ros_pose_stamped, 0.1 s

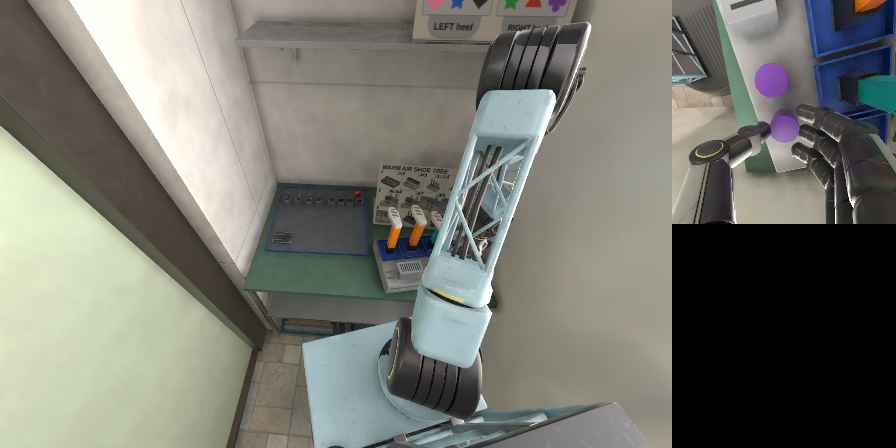R 392 -377 123, 2 4 -100, 92 -38 0, 36, tips 0 -30 175, 30 23 176, 0 30 178, -30 22 176. Base. Camera 15 186 951, 62 -14 -77, -22 -98 0
pose: {position: {x: 0.3918, y: -0.3773, z: 0.1230}, orientation: {x: -0.831, y: -0.555, z: -0.018, w: 0.013}}
gripper: {position: 0.0360}
thumb: {thumb_x: 0.0000, thumb_y: -0.0297, thumb_z: 0.1752}
index: {index_x: 0.0303, index_y: 0.0230, index_z: 0.1762}
middle: {middle_x: 0.0000, middle_y: 0.0296, middle_z: 0.1778}
ring: {ring_x: -0.0303, ring_y: 0.0225, ring_z: 0.1760}
base: {forward: 0.0000, left: 0.0000, turn_left: 0.000}

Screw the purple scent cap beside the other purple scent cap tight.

pose: {position: {x: 0.3932, y: -0.3770, z: 0.1229}, orientation: {x: -0.942, y: -0.334, z: -0.021, w: 0.008}}
gripper: {position: 0.0210}
thumb: {thumb_x: 0.0000, thumb_y: -0.0107, thumb_z: 0.1692}
index: {index_x: 0.0303, index_y: 0.0180, index_z: 0.1752}
middle: {middle_x: 0.0000, middle_y: 0.0156, middle_z: 0.1748}
ring: {ring_x: -0.0303, ring_y: 0.0175, ring_z: 0.1750}
